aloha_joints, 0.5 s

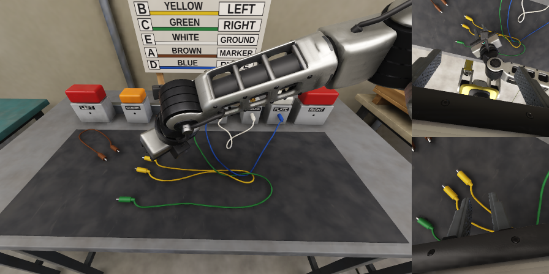R joints 106 7 -107 106 -107 56 65, 412 104 71, 37 33 -87, 67 -74 1, 27. L joints 146 9 -118 50 -38 115 -142, 431 107 430, 0 0 -100, 0 -100 0, 110. Torso joints 350. Base. Head 0 43. Camera 123 0 387, 73 0 -68, 0 -100 0
[2.554, 0.165, -2.064, 0.870, -0.657, 2.004, -2.477, 1.00, 1.845, 0.127, -1.861, 1.851, -1.868, 0.985, 1.136, 0.24, 0.350, 0.000, 0.000, 0.000, 0.001, 0.750]

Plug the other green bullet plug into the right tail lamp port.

[2.554, 0.166, -2.064, 0.871, -0.657, 2.004, -2.477, 1.00, 1.805, 0.086, -1.846, 1.867, -1.822, 0.875, 0.858, 0.24, 0.350, 0.000, 0.000, 0.000, 0.001, 0.749]
